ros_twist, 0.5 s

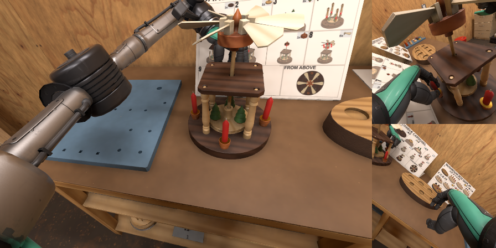R 381 -415 192, 24 8 -97, 92 30 25, 32, tips 15 23 124, 24 71 125, 6 70 125, -10 40 66, -21 39 60. L 613 119 91, -29 -14 -95, 3 99 -16, 4, tips 15 -36 124, 24 -55 126, 6 -56 125, -10 -43 56, -22 -42 51. Base. Head 25 30. Camera 194 37 337, 63 36 -69, 40 -91 -11

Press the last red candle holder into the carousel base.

right_twist: {linear: {x: 0.000, y: 0.000, z: 0.000}, angular: {x: 0.00, y: 0.00, z: 0.00}}
right_gripper: {position: 0.032}
right_thumb: {thumb_x: 0.000, thumb_y: 0.000, thumb_z: 0.000}
right_index: {index_x: 0.000, index_y: 0.000, index_z: 0.000}
right_middle: {middle_x: 0.000, middle_y: 0.000, middle_z: 0.000}
right_ring: {ring_x: 0.000, ring_y: 0.000, ring_z: 0.000}
right_little: {little_x: 0.000, little_y: 0.000, little_z: 0.000}
left_twist: {linear: {x: -0.003, y: -0.007, z: -0.008}, angular: {x: 0.01, y: -0.01, z: -0.01}}
left_gripper: {position: 0.000}
left_thumb: {thumb_x: 0.000, thumb_y: 0.000, thumb_z: 0.000}
left_index: {index_x: 0.000, index_y: 0.000, index_z: 0.000}
left_middle: {middle_x: 0.000, middle_y: 0.000, middle_z: 0.000}
left_ring: {ring_x: 0.000, ring_y: 0.000, ring_z: 0.000}
left_little: {little_x: 0.000, little_y: 0.000, little_z: 0.000}
cmd_vel: {linear: {x: 0.000, y: 0.000}, angular: {z: 0.000}}
head: {pan: 0.00, tilt: 0.00}
